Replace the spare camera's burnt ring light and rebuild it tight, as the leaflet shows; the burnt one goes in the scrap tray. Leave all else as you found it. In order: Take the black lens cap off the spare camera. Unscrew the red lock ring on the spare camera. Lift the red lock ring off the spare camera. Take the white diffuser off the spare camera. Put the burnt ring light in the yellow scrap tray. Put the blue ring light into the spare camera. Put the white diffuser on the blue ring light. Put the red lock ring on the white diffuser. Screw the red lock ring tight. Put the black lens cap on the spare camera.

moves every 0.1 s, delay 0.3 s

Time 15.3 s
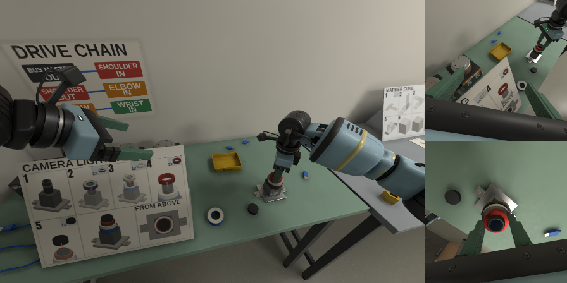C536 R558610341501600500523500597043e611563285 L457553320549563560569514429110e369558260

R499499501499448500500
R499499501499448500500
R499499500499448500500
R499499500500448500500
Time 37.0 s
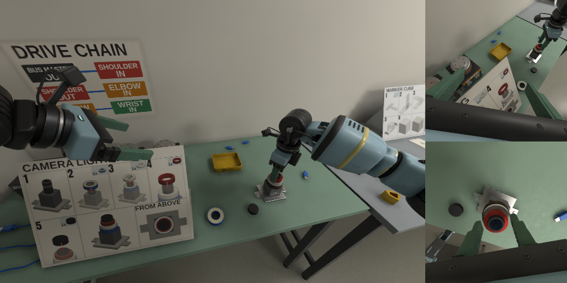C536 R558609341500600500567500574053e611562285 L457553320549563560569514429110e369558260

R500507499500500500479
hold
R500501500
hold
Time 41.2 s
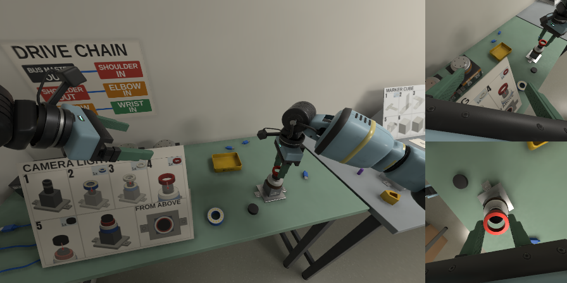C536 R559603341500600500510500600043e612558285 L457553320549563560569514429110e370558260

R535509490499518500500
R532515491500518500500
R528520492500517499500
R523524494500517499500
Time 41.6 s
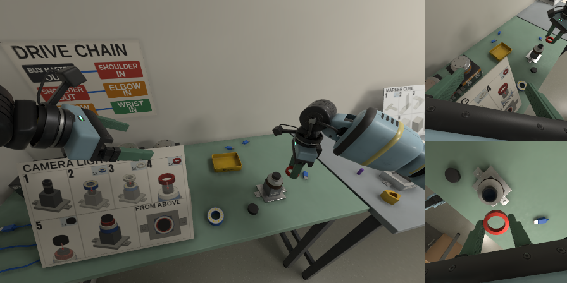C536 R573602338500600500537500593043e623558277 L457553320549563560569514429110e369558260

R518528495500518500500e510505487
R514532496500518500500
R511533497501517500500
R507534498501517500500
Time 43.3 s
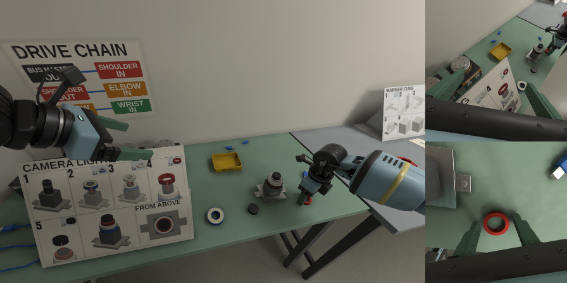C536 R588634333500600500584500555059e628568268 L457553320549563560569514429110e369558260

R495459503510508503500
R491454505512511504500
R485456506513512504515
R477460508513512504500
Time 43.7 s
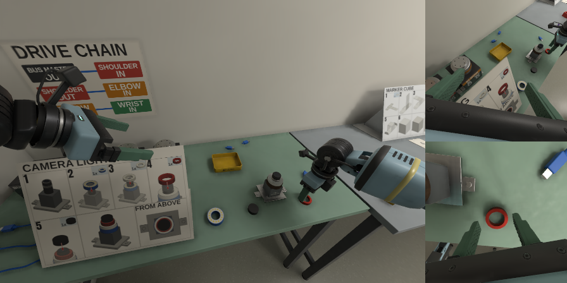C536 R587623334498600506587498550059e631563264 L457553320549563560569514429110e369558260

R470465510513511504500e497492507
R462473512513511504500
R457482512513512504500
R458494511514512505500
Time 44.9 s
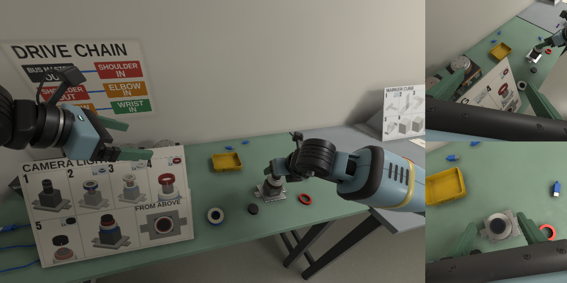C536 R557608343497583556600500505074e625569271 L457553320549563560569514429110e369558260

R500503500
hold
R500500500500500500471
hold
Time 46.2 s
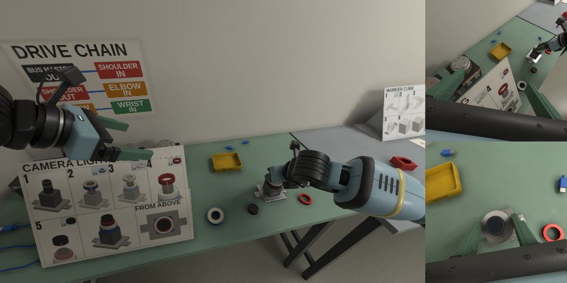C536 R558611343497582557600500505054e625568271 L457553320549563560569514429110e369558260

R467483501499494500500
R453494502500493500500
R448507502500493500500e467507526
R450520502500493500500
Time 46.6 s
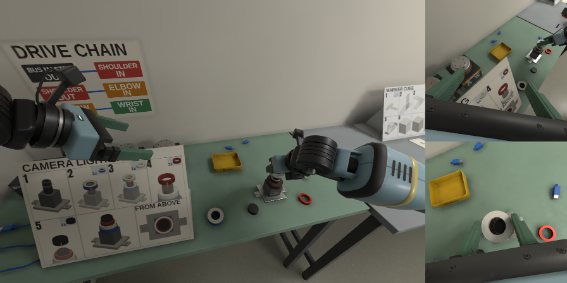C536 R555602343495582557600501507054e624566273 L457553320549563560569514429110e369558260

R457528502501492500500
R467536500500493500500
R478537500500494500500
R487539500500494500500
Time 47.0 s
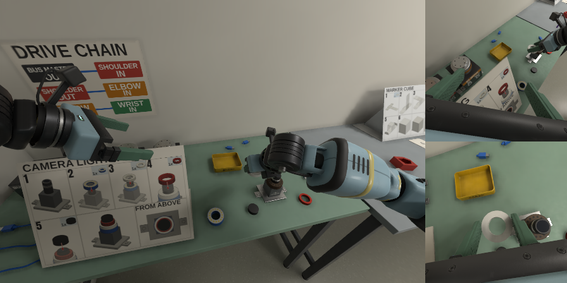C536 R532605344489583555598500519054e608571285 L457553320549563560569514429110e370558260

R491540500500494500500
R495534499500495500500e498512495
R498525499e500508496
R500517500e500506497
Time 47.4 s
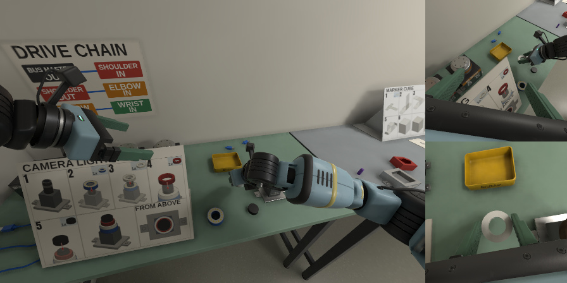C536 R523621344484583554596500528054e603579285 L457553320549563560569514429110e370558260

R500513500500499500515
R500506500
hold
hold
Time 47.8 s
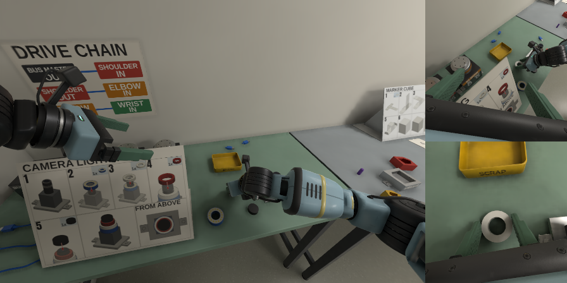C536 R522631344482583553595500531055e603582283 L457553320549563560569514429110e369558260

hold
hold
R500491500
R501481500500501500500
R502469501501503500500
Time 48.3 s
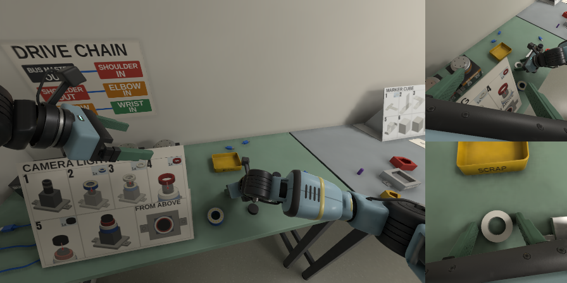C536 R522632344482583553595500532069e603582283 L457553320549563560569514429110e369558260

R504461500501504501500
R510455501502505501500
R516454500502506500509e511478503
R525458499502507500500e517477498
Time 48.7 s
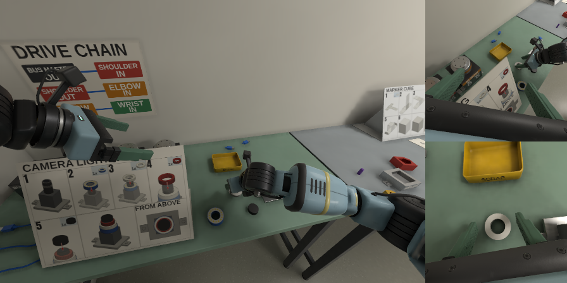C536 R523620344483582555596500529069e604578285 L457553320549563560569514429110e369558260

R533464499502507500500
R541473498502506500500
R546483498502506501500
R548494498502507501500
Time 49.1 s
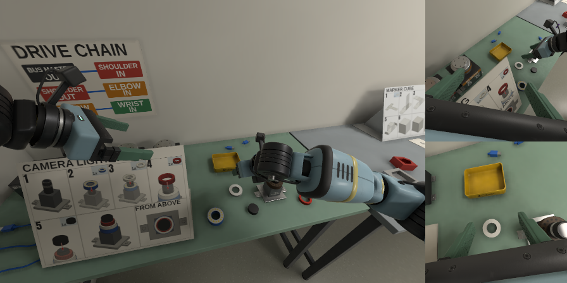C536 R533602344489580559598500520078e611569283 L457553320549563560569514429110e370558260

R545504498502507500500
R532516499502506500500
R518525500502505500500
R508527500e504507493
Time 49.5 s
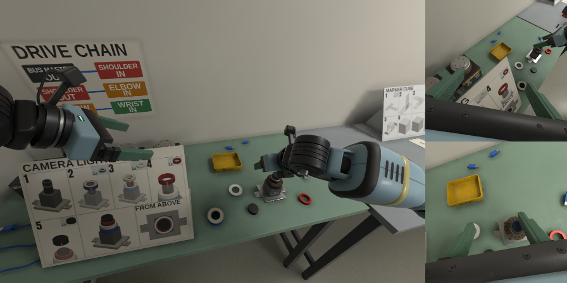C536 R550598343493578562599500511078e621566276 L457553320549563560569514429110e369558260

R503522500
R501519500
R500519499
R500518499
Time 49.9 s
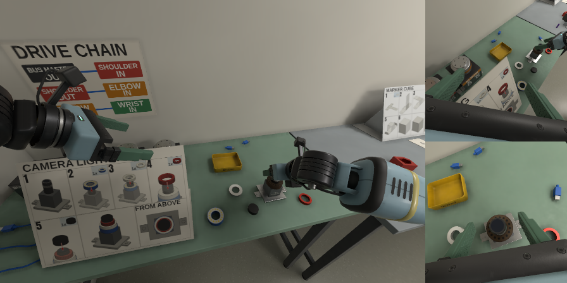C536 R558609343496577564600500506078e627569269 L457553320549563560569514429110e369558260

R500514500
R500509500
hold
hold
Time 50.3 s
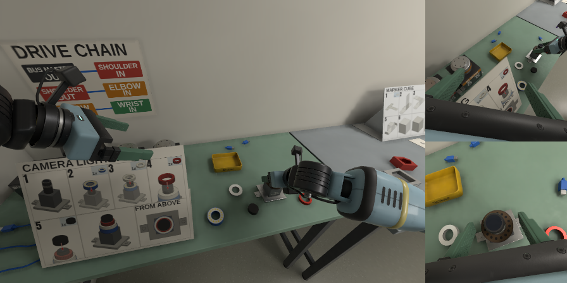C536 R558616342496577564600500505078e626572268 L457553320549563560569514429110e369558260

R500500500500500500471
hold
hold
hold
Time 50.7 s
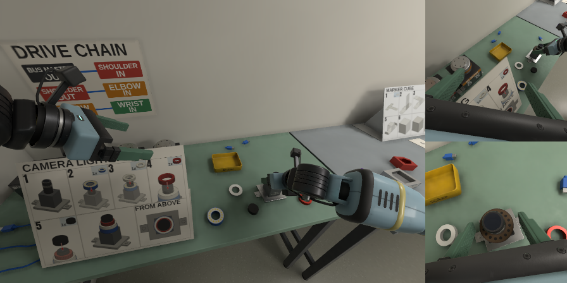C536 R558617343496577564600500506074e626572268 L457553320549563560569514429110e369558260

hold
hold
R500491500
R500482500
R500475500
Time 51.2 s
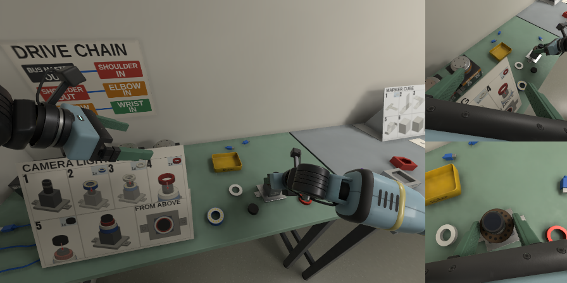C536 R558617343496577564600500505058e626572268 L457553320549563560569514429110e369558260

R499472501
R498469502
R495469505500498500500e497485509
R484475516500496500500
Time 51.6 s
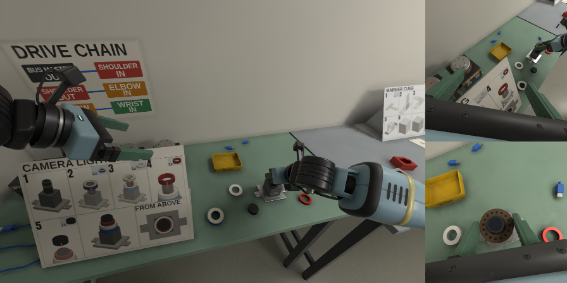C536 R558608343496577564600500505058e627569269 L457553320549563560569514429110e369558260

R473485527500495500500
R466498533500495500500
R464507535500495500500
R465513535500495500500
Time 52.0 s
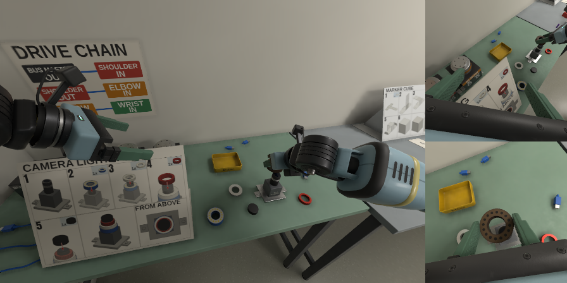C536 R551597349493577563599500510058e621565276 L457553320549563560569514429110e369558260

R466516534501495500500
R466518533501496501500
R466519533501496501500
R467521533501495500500
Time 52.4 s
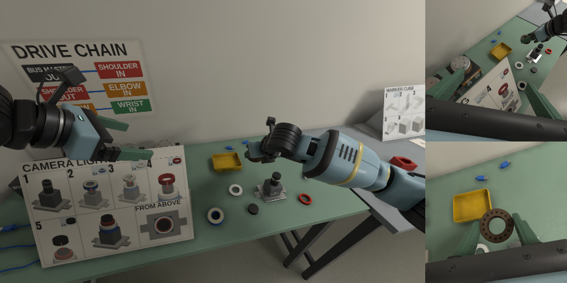C536 R536602364489577562598500518058e606569287 L457553320549563560569514429110e369558260

R468523531501495500500e461503514
R471526528500496500500
R476525524500496500500
R485524515501497500500
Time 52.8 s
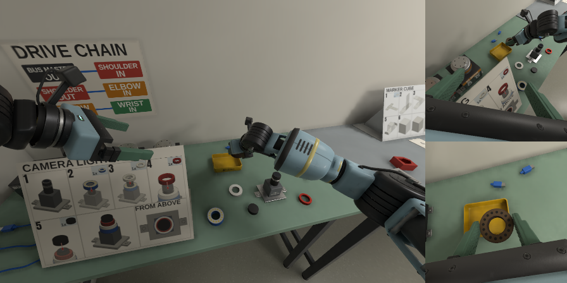C536 R522611378485577562597500524058e590571294 L457553320549563560569514429110e370558260

R492518508501498500500
R498511503
R500504501
hold
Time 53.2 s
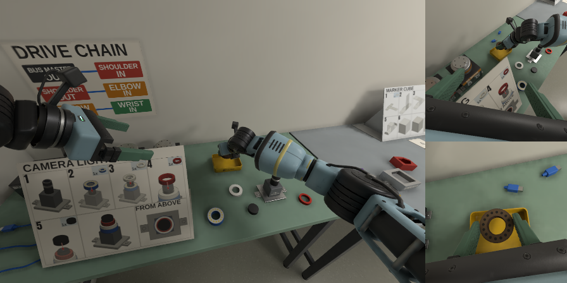C536 R515619385482577561596500528058e579573296 L457553320549563560569514429110e370558260

hold
R500508496
R501515492
R502519494
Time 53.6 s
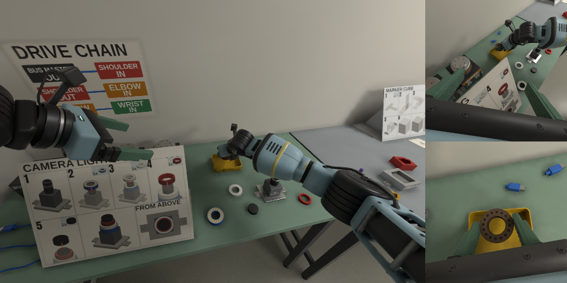C536 R514621385482577561596500528058e578574296 L457553320549563560569514429110e369558260

R501518498
R500515500
R500511500500500500510
R500506500
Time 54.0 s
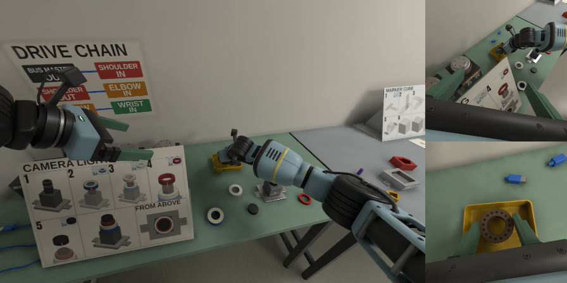C536 R514628383482577561596500528058e578578294 L457553320549563560569514429110e369558260

hold
hold
hold
hold
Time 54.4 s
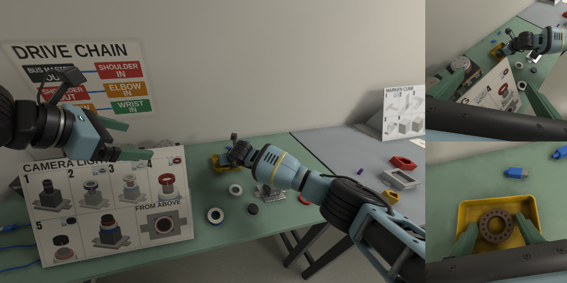C536 R514631383482577561596500528068e577579294 L457553320549563560569514429110e369558260

R500491500
R500482499500499500500
R499475495500498500500
R497475487499497500507
R494478473498496499500
R491484460498495499500
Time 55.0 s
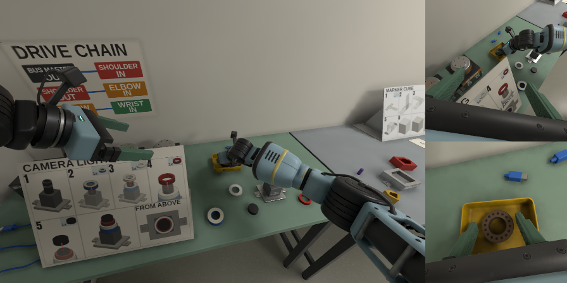C536 R514626383481577561596500529068e580577295 L457553320549563560569514429110e369558260

R489491453498495499500
R489495451497495499500e517501495
R489498451497495499500e515501495
R489499451498495499500e512503495
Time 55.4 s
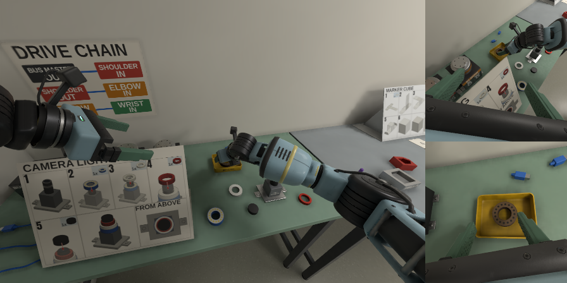C536 R511618370478578558594500535075e588576293 L457553320549563560569514429110e369558260

R488500450498495499500e509504495
R488502450497495499500
R488503450497494499500
R489505451498494499500
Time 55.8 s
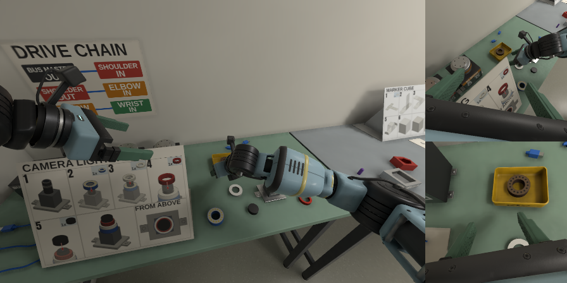C536 R508616351475580555591499541075e593576291 L457553320549563560569514429110e369558260

R490509455498495499500
R491513460497495499500
R493515473498496499500
R496514485499497500500
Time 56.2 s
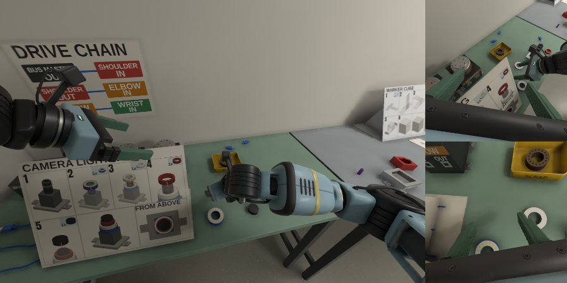C536 R503617330472582551587500549075e594579289 L457553320549563560569514429110e369558260

R499509494499498500500
hold
hold
hold
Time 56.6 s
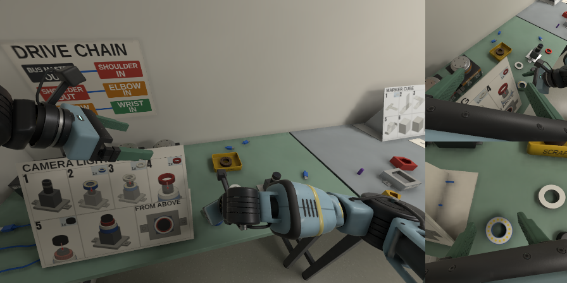C536 R500623317470583547584500554075e594584287 L457553320549563560569514429110e370558260

R501507499
R502513498e502503497
R503516497e502504497
R502514498e502504496
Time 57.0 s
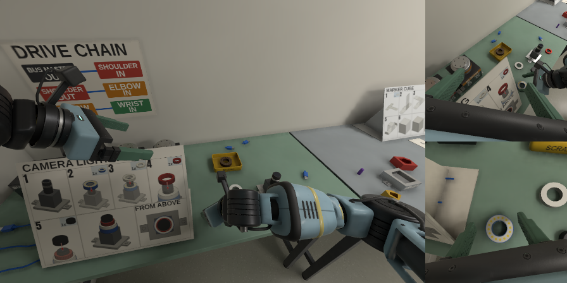C536 R500624317470583546584500554075e594584286 L457553320549563560569514429110e370558260

R501513498
R500510499
R500507499
hold
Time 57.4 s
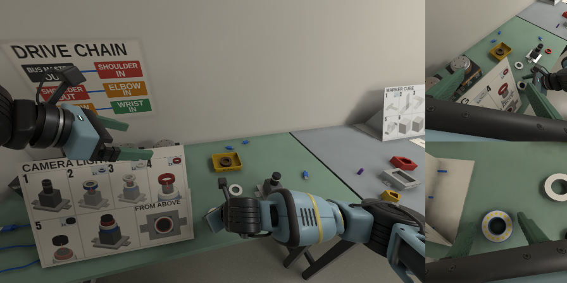C536 R501630316470583546584500554075e595586285 L457553320549563560569514429110e369558260

hold
R500500500500500500474
hold
hold
hold
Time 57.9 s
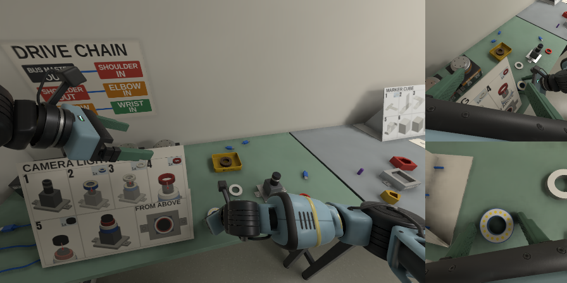C536 R501632316470583546584500554075e595587284 L457553320549563560569514429110e369558260

hold
hold
hold
R500500500500500500490
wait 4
R500491501500501500500
R501481501500502500500
R506469504500505500500
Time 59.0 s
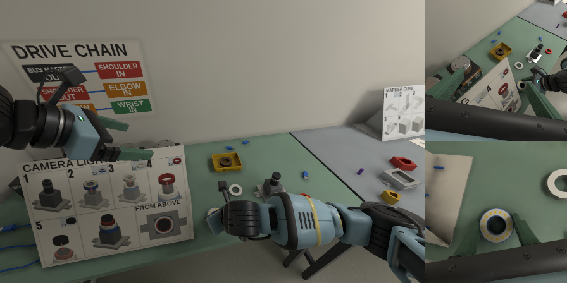C536 R501632316470583546584500554057e595587284 L457553320549563560569514429110e369558260

R514462506500508500500
R523461511500510500500
R532464515500510500500e519478502
R538470518500510500500e524478497
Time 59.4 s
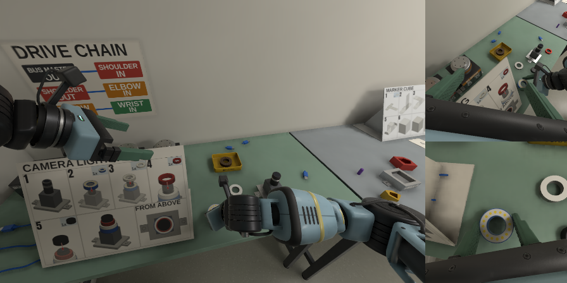C536 R503623317472583548587500550057e596582287 L457553320549563560569514429110e370558260

R541475519500510500500e527481492
R543479520500510500500
R544483521500509500500
R545486521500509500500
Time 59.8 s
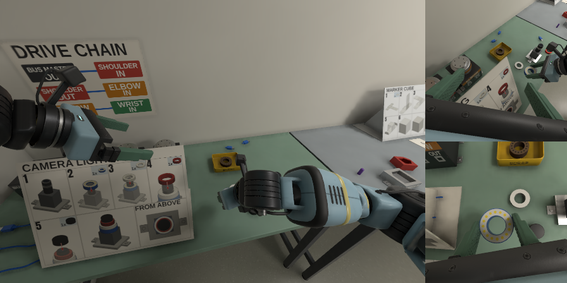C536 R517608324479583551593500536057e606574285 L457553320549563560569514429110e369558260

R546486521500509499500
R546488521500509499500
R546492521500510500500
R541500518500510500500e517492486
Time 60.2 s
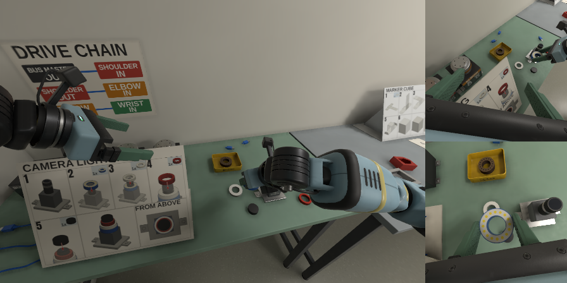C536 R533602332486583553597501525057e615570281 L457553320549563560569514429110e369558260

R533506515500509500500
R520510509501506500500
R508512503501503500500
R501508500
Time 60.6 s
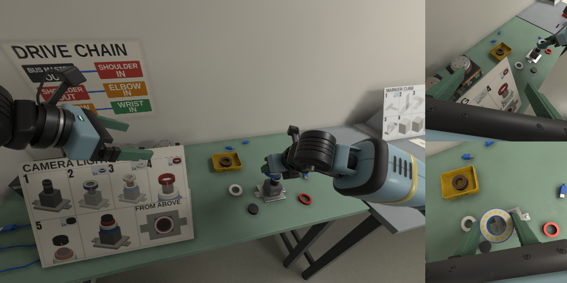C536 R554599341495584555600500509057e624565273 L457553320549563560569514429110e369558260

hold
hold
hold
R500502500
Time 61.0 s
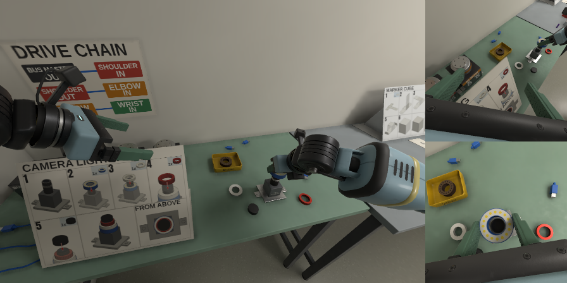C536 R558603343497583556600500505057e625566272 L457553320549563560569514429110e369558260

R500504500
R500506500
R500506500
R500505500
R500505500
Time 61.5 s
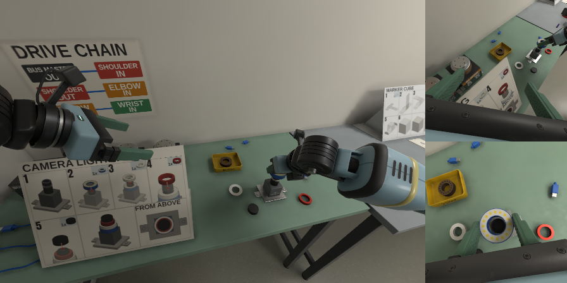C536 R558604343497583555600500505057e625567272 L457553320549563560569514429110e369558260

R500506500
R500507500
R500506500
R500505500
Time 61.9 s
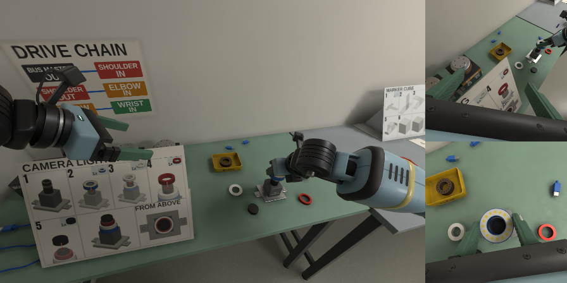C536 R558606343497583555600500505057e625568271 L457553320549563560569514429110e369558260

R500505500
R500505500
R500506500
R500506500
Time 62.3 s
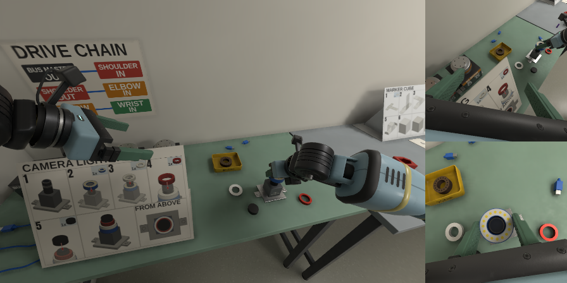C536 R558609343497583555600500505057e625569271 L457553320549563560569514429110e369558260

R500506500
R500505500
R500505500
R500506500
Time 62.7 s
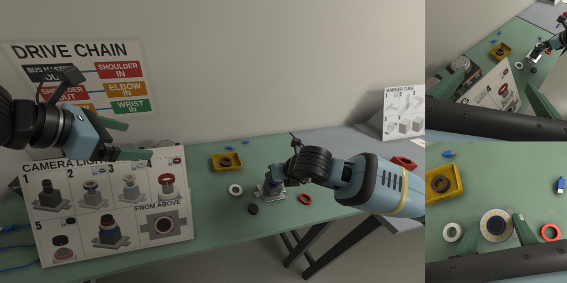C536 R558611343497583555600500505057e625570270 L457553320549563560569514429110e369558260

R500506500
R500506500
R500506500
R500506500
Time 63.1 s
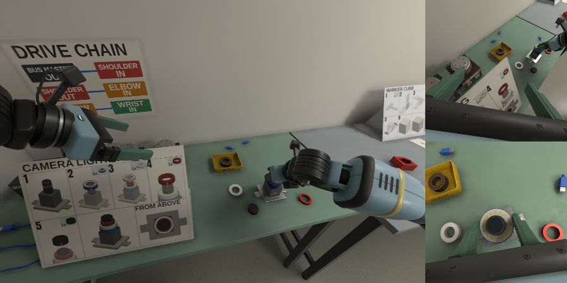C536 R558614343497583555600500505057e625571270 L457553320549563560569514429110e369558260

R500505500
R500504500
R500502500
hold
